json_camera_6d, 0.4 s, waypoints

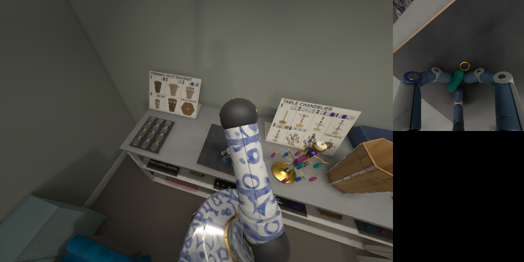R 220 184 845, 0 62 79, -13 -78 61, 25, tips 0 -22 132, 17 10 132, -18 10 132. Base. Head 20 52. Camera 1606, 0 -62 -79
{"arm": {"position": [0.220, 0.184, 0.845], "rotation": [-0.991, 0.107, -0.080, -0.134, -0.780, 0.611], "gripper": 0.025, "thumb": [0.000, -0.022, 0.132], "index": [0.017, 0.010, 0.132], "middle": [-0.018, 0.010, 0.132]}, "base": [0.000, 0.000, 0.000], "head": [0.348, 0.908]}

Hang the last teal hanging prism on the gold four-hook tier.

{"arm": {"position": [0.233, 0.160, 0.814], "rotation": [-0.964, 0.222, -0.144, -0.262, -0.718, 0.645], "gripper": 0.023, "thumb": [0.000, -0.020, 0.131], "index": [0.017, 0.009, 0.131], "middle": [-0.016, 0.009, 0.132]}, "base": [0.000, 0.000, 0.000], "head": [0.347, 0.908]}
